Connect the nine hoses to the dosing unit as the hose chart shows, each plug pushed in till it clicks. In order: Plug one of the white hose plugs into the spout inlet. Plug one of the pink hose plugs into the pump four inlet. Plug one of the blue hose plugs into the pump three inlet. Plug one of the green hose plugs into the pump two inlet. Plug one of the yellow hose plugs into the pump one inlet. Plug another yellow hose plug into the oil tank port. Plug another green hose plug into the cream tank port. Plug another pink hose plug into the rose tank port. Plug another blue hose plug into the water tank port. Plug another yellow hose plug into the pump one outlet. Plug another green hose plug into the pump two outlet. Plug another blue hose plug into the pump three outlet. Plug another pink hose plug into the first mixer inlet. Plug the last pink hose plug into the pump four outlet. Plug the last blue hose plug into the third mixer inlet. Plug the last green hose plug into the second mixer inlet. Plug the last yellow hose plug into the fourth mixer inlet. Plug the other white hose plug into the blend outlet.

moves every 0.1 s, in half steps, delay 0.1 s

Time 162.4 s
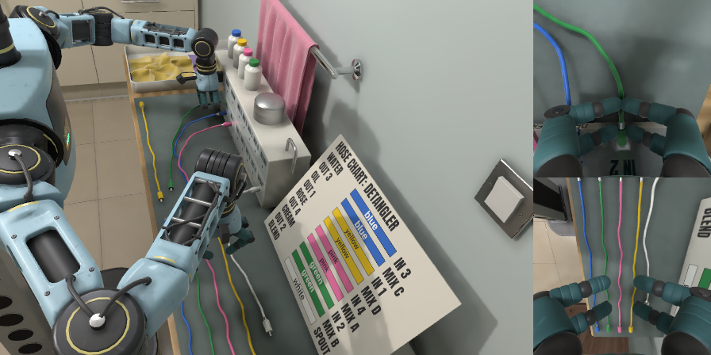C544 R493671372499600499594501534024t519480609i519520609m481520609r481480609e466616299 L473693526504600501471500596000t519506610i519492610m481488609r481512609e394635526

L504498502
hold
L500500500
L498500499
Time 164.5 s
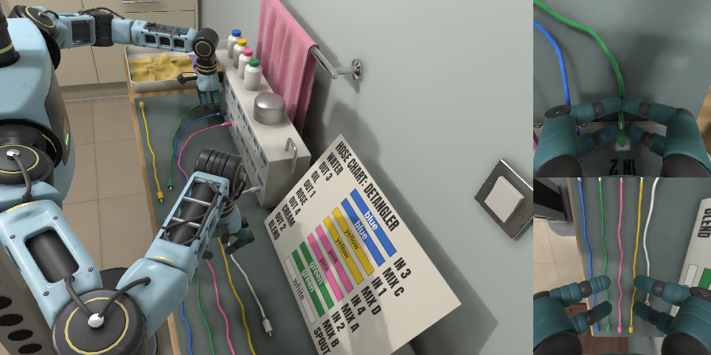C544 R493671372499600499594501534024t519480609i519520609m481520609r481480609e467616300 L473693526505600501471500596000t519506610i519493610m481488609r481511608e395635526

L510500503
L512500503499500502500
hold
L512500503
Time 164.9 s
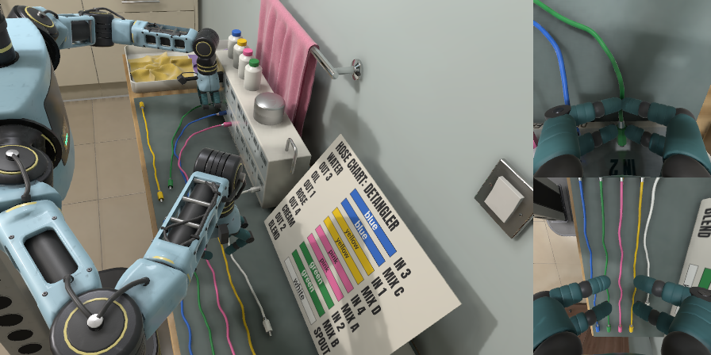C544 R493671372499600499594501534024t519480609i519520609m481520609r481480609e466616299 L473693526504600501471500596000t519506610i519493610m481488609r481511608e395635526

L512500503
L513500504
hold
L502500501500500500500
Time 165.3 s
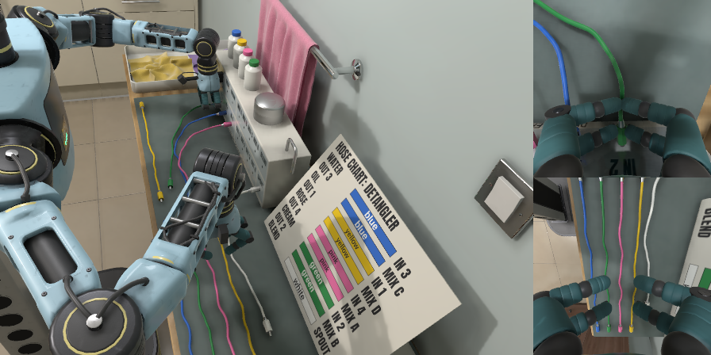C544 R492670372499600499594501534024t519480609i519520609m481520609r481480609e466616299 L473693526504600501471500596000t519506610i519493610m481488609r481511608e396636526

hold
hold
hold
hold
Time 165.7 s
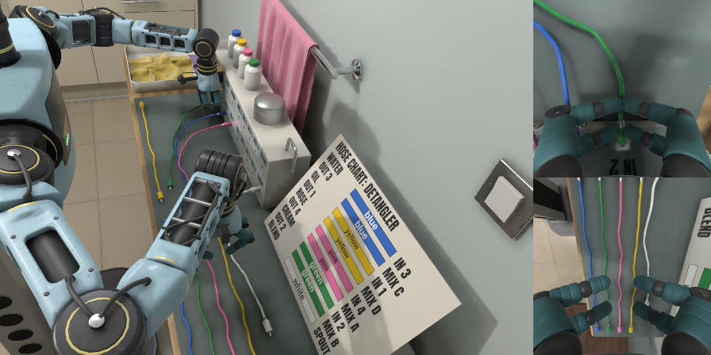C544 R493671372499600499594501534024t519480609i519520609m481520609r481480609e466616299 L473693526505600502471500596000t519506610i519493610m481488609r481511608e395635526

hold
L503498499499500502500
L498496499498500504500
L496494498
L496494498497500505500
L496494498
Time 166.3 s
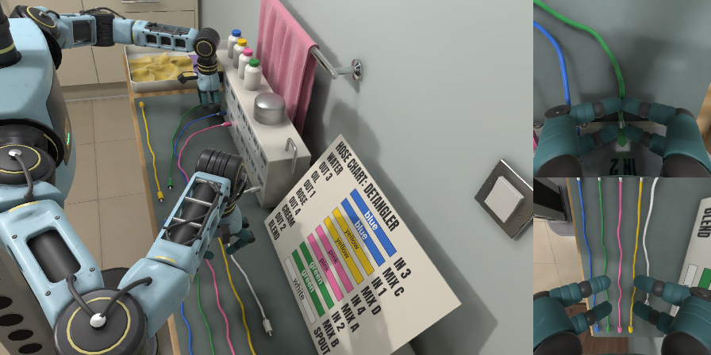C544 R493671372499600499594501534024t519480609i519520609m481520609r481480609e466616299 L473693526503600501471500596000t519506610i519493610m481488609r481511608e395635526

L496494498498500504500
hold
L499496497499500502500
Lt500493494i500510492m500508495r500493495
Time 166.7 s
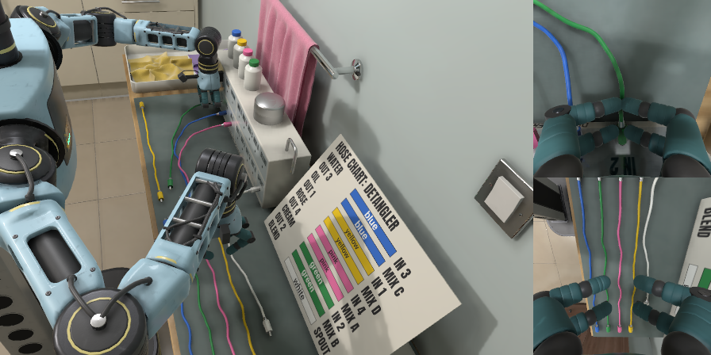C544 R493671372499600499594501534024t519480609i519520609m481520609r481480609e466616299 L473692526501600500471500596000t519506610i519493610m481489608r481510607e396635526

Lt500495496i500507495m500504498r500496498
L498500499m500503498r500497498
Lt500496497i500506496m500502499r500498499
hold
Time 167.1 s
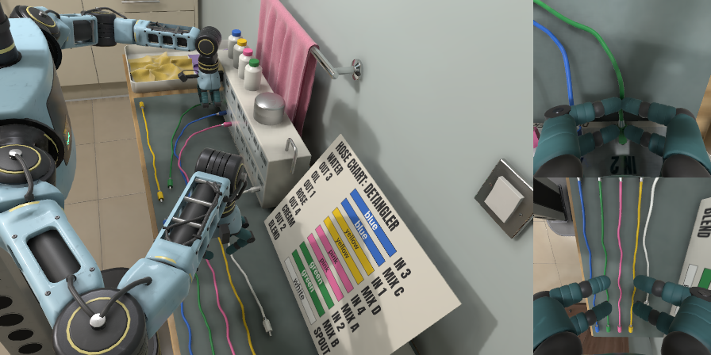C544 R493671372499600499594501534024t519480609i519520609m481520609r481480609e466616299 L473692526501600500471500596000t519506610i519492610m481489608r481510608e396635526

hold
L487502496
L471506491500496500500
L442524488501484503500
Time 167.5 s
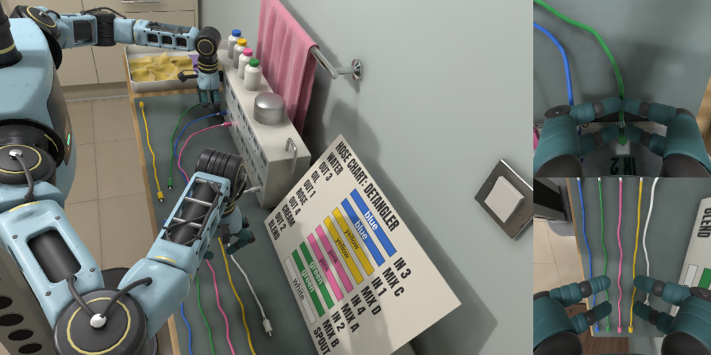C544 R493671372499600499594501534024t519480609i519520609m481520609r481480609e466616299 L472692526501600500471500596000t519506610i519492610m481489608r481510608e396635526

L419540488500472504500
L422546492498470504500r500498499
L440540496498474504500m500501499
L468526498499484502500r500499500
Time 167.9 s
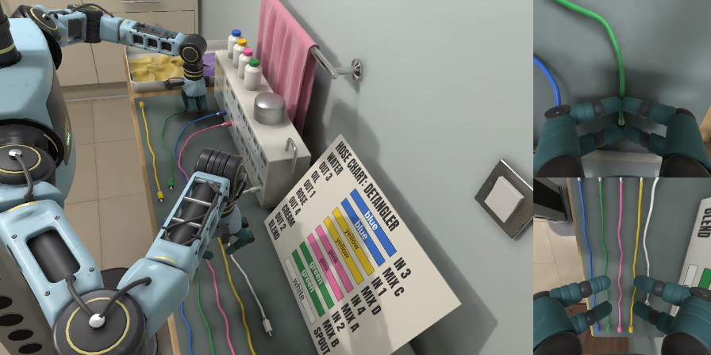C544 R493671372499600499594501534024t519480609i519520609m481520609r481480609e466616299 L460699524499600500458500591000t519506610i519492610m481491607r481508607e386634528

L485514499
Lm500501501r500500501
hold
hold
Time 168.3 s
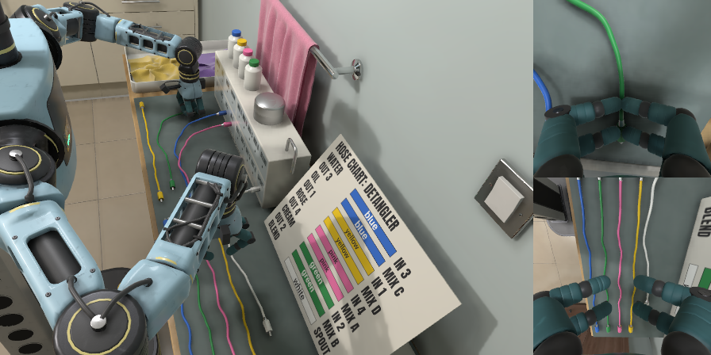C544 R493671372499600499594501534024t519480609i519520609m481520609r481480609e466616299 L458700524500600500453500588000t519506610i519492610m481491606r481508605e383633528

Li500505496
Lm500501501
Lt500499498i500502497m500499502r500502502
Lt500506499i500495498m500494503r500507503
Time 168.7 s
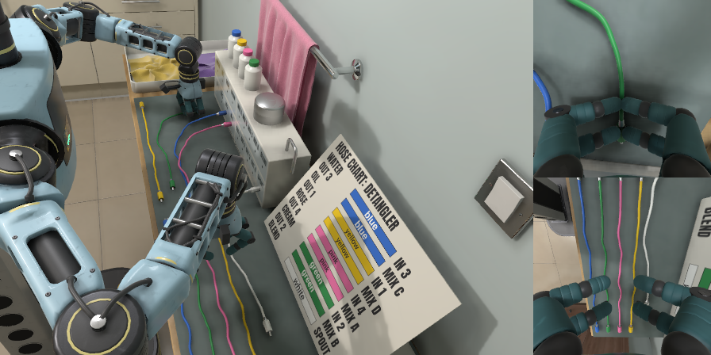C544 R493671372499600499594501534024t519480609i519520609m481520609r481480609e466616299 L458700524500600500453500588000t519506610i519492610m481491606r481508606e383633528

Lt500511499i500489499m500490504r500511504
L497504501i500488500r500510502
Lt500509500m500493501
Li500496500m500497500r500503500
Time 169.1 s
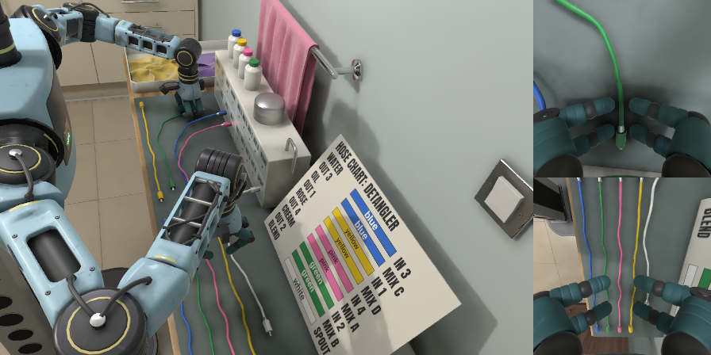C544 R493671372499600499594501534024t519480609i519520609m481520609r481480609e466616299 L457702524499600500453500588017t519516609i519483609m481482609r481518609e383633528

hold
hold
hold
L500500500
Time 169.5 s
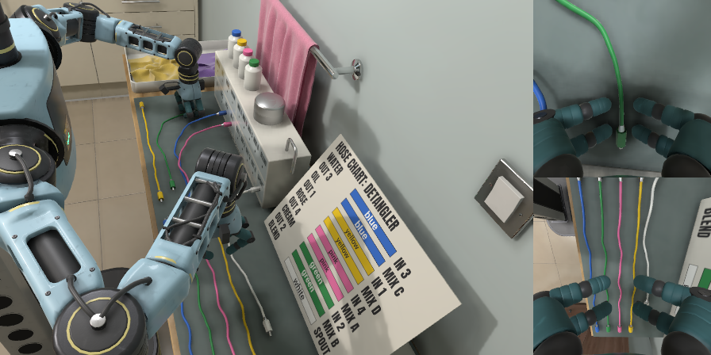C544 R493671372499600499594501534024t519480609i519520609m481520609r481480609e466616299 L457701524499600500453500588023t519520609i519480609m481480609r481520609e383633528

L504500502
L507500503
hold
L504502502
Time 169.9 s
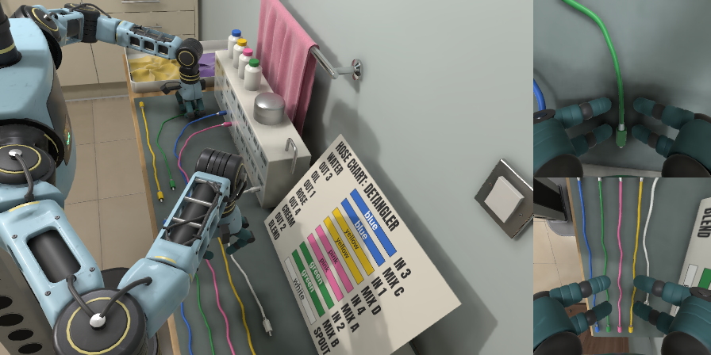C544 R493671372499600499594501534024t519480609i519520609m481520609r481480609e466616299 L458702524499600500453500588023t519520609i519480609m481480609r481520609e384634528

L500502500
L498502499
L498502499
L498504499
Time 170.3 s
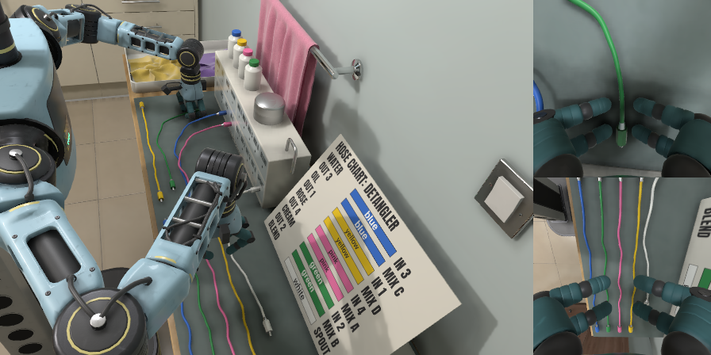C544 R493671372499600499594501534024t519480609i519520609m481520609r481480609e466616299 L459702524499600500453500588023t519520609i519480609m481480609r481520609e384634528

hold
L498498499
Lm500500501
Lr500500501
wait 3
Lt500495500i500505500m500505500r500495500
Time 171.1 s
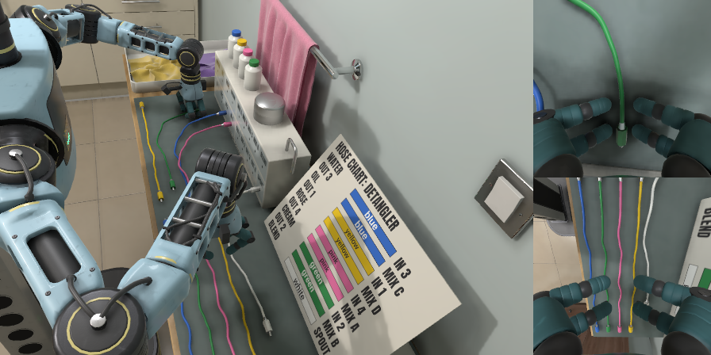C544 R493671372499600499594501534024t519480609i519520609m481520609r481480609e466616299 L458702524499600500453500588023t519520609i519480609m481480609r481520609e384634528

hold
Lt500495500i500505500m500505500r500495500
Lt500495500i500505500m500505500r500495500
L498500499t500495500i500505500m500505500r500495500
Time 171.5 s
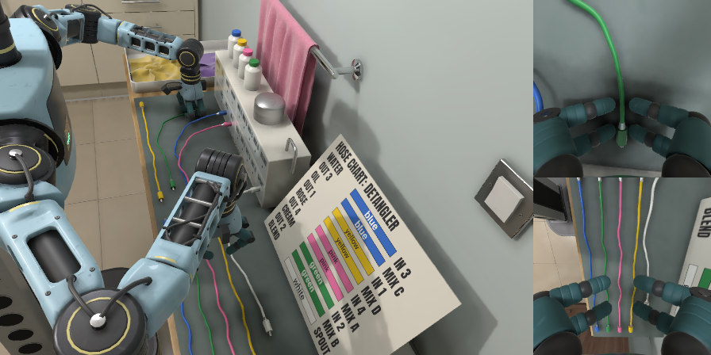C544 R493671372499600499594501534024t519480609i519520609m481520609r481480609e466616299 L458702525499600500453500588013t519515609i519485609m481485609r481515609e384634528

Lt500495500i500505500m500505500r500495500
Lt500495500i500505500m500499500r500500499
Lt500495500i500505500m500499499
Lt500495500i500505500
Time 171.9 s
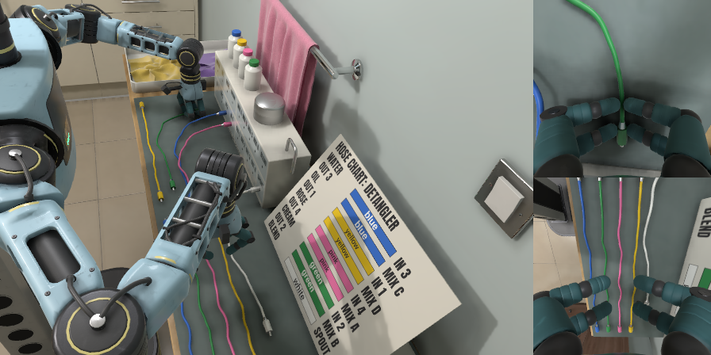C544 R493671372499600499594501534024t519480609i519520609m481520609r481480609e466616299 L458702525499600500453499588001t519508609i519491609m481487610r481514610e384634528

Lt500495500i500505500
Lt500499499i500501499m500501500r500499500
L498502499t500497497i500504496m500504498r500496498
Lt500496496i500506495m500506497r500494497
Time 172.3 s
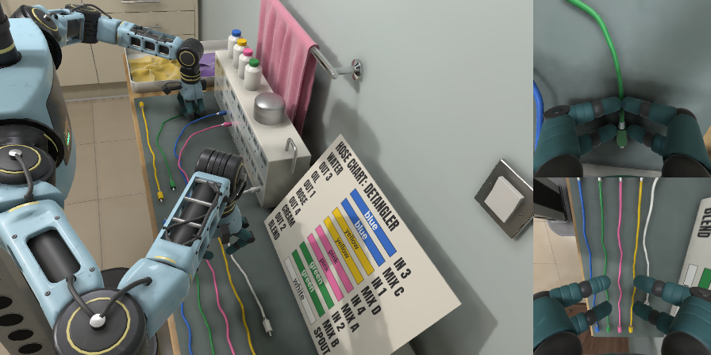C544 R493671372499600499594501534024t519480609i519520609m481520609r481480609e466616299 L458702525499600500453500588000t519507611i519491610m481486609r481514609e384634528

L498500499i500506496
Lr500496498
L498500499
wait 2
L498502499
hold
L498504499
L498506499
hold
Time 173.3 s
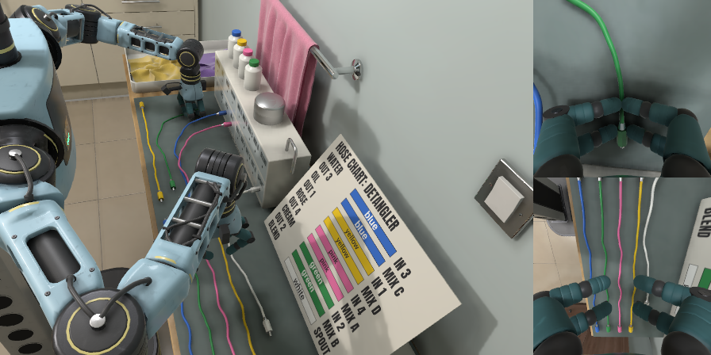C544 R493671372499600499594501534024t519480609i519520609m481520609r481480609e466616299 L458702525499600500453500588000t519507609i519492609m481487608r481513609e384634528

hold
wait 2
L505472494499510497500
L514446489499520497500
L540438495500528496500
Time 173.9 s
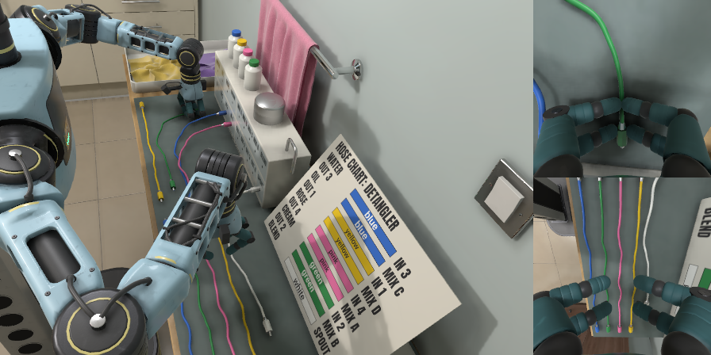C544 R493671372499600499594501534024t519480609i519520609m481520609r481480609e466616299 L459701524499600500456500590000t519507609i519492609m481487609r481513609e384634528

L562456501502530496500
L556478504501522498500
hold
hold
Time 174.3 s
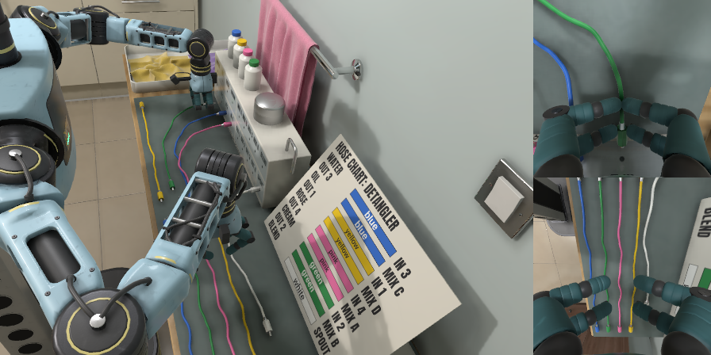C544 R493671372499600499594501534024t519480609i519520609m481520609r481480609e466616299 L468693524500600500470500595000t519507610i519492609m481487609r481513609e391635527

hold
hold
hold
hold
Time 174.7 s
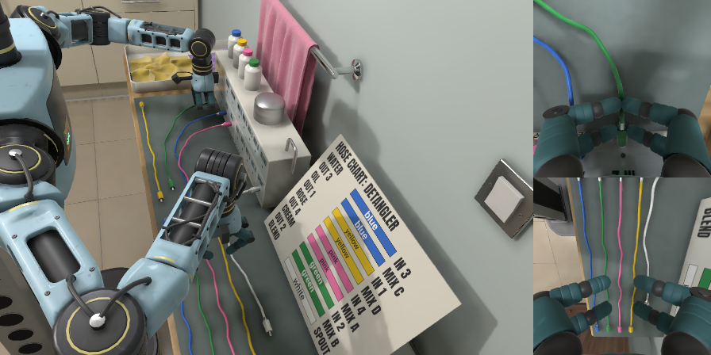C544 R493671372499600499594501534024t519480609i519520609m481520609r481480609e466616299 L468693524501600500471500596000t519507610i519492609m481487609r481513609e392635527

hold
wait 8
Lr500495497
L500496500t500495497i500507496m500506497r500494497
L504494502
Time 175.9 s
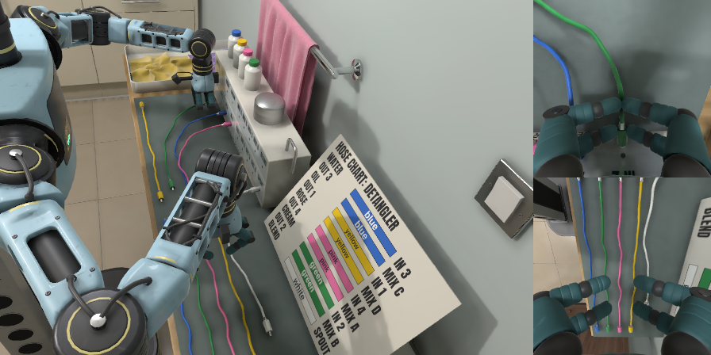C544 R493671372499600499594501534024t519480609i519520609m481520609r481480609e466616299 L468693524501600500471500596000t519507610i519492609m481487609r481513609e392635527

L507494503
L510494503
L510496503i500507495
L508496502
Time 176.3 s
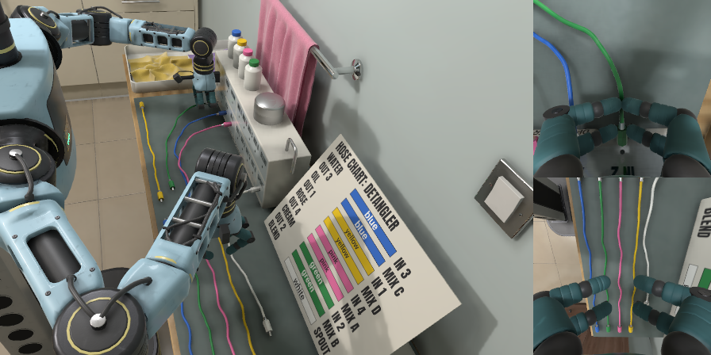C544 R493671372499600499594501534024t519480609i519520609m481520609r481480609e466616299 L470693525501600500471500596000t519507610i519492610m481488609r481512609e393635527

L505498503
L505498503
L504500502
L504500500
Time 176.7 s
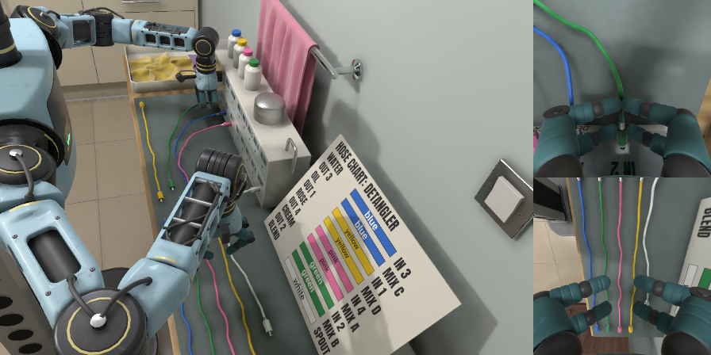C544 R493671372499600499594501534024t519480609i519520609m481520609r481480609e466616299 L471692525501600500471500596000t519507610i519492610m481488609r481512609e394635526

hold
hold
L500498500
L502498501
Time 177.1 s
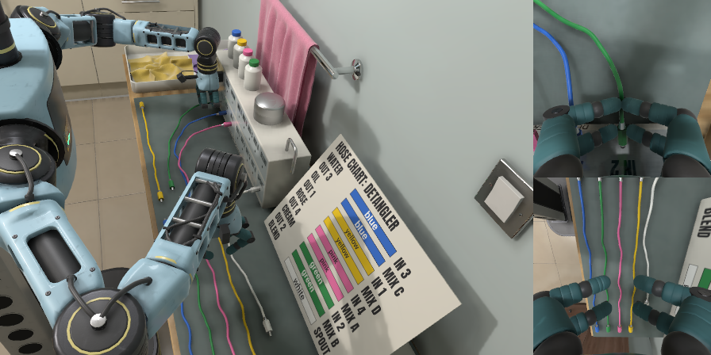C544 R493671372499600499594501534024t519480609i519520609m481520609r481480609e466616299 L472693525501600500471500596000t519507610i519492610m481488609r481512609e395636526

hold
L503498499
L503498499
L503498499
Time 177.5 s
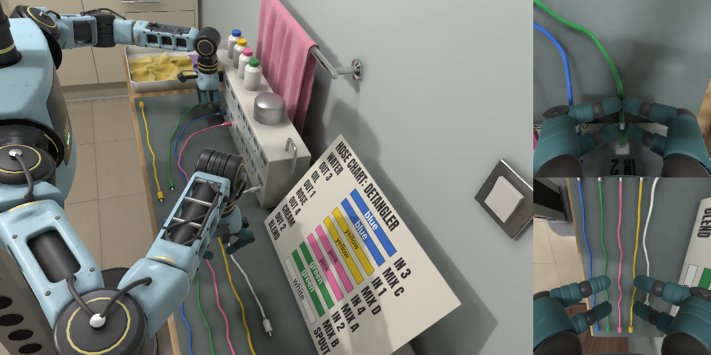C544 R493671372499600499594501534024t519480609i519520609m481520609r481480609e466616299 L472693526501600500471500596000t519507610i519492610m481488609r481512609e395636526

hold
L502498501
L504498502
hold
L504498502
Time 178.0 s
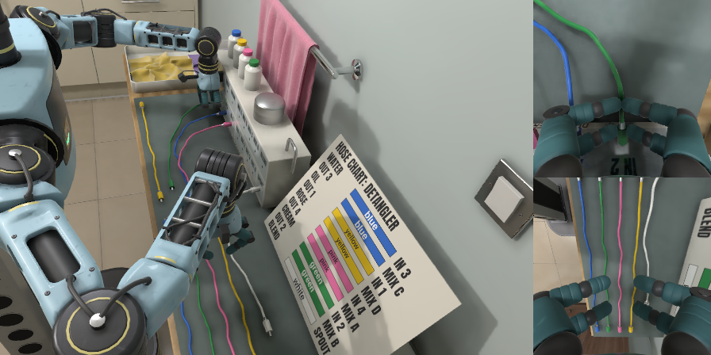C544 R493671372499600499594501534024t519480609i519520609m481520609r481480609e466616299 L473693526501600500471500596000t519507610i519492610m481488609r481512609e396636526

L504498502
hold
L504500500
L498500499
hold
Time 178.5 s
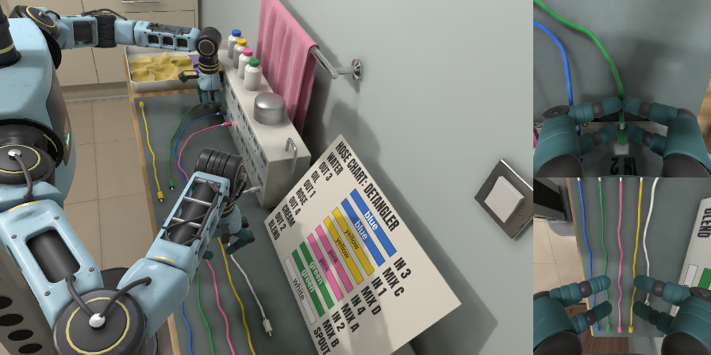C544 R493671372499600499594501534024t519480609i519520609m481520609r481480609e466616299 L473693526501600500471500596000t519507610i519492610m481488609r481512609e396636525

hold
hold
hold
hold
L500498500t500494495i500510493m500508494r500491494
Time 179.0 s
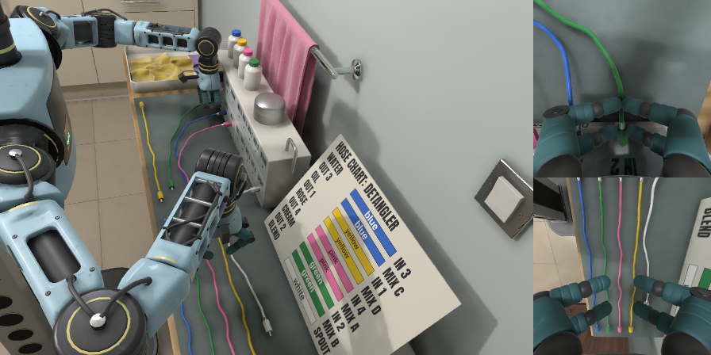C544 R493671372499600499594501534024t519480609i519520609m481520609r481480609e466616299 L473693526501600500471500596000t519507610i519492610m481488609r481512609e396636526

Lt500492493i500513490m500511492r500489492
hold
L502498501r500489492
Lm500511492
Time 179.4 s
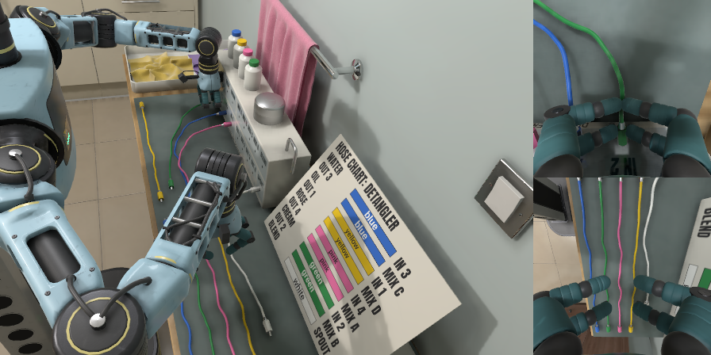C544 R493671372499600499594501534024t519480609i519520609m481520609r481480609e466616299 L473693526501600500471500596000t519506609i519493609m481488609r481512609e396636526

L504498502
hold
L505498503
hold
L505498503
